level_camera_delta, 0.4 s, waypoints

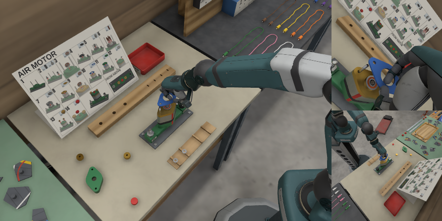R 25 793 603, 4 100 2, -79 1 61, 1, tips 18 34 107, 19 55 108, 7 45 64. Base. Camera 964, 0 82 58, 100 0 0

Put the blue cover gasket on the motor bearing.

R497513498500500501499t500502498i500496498m500500500 B500500500
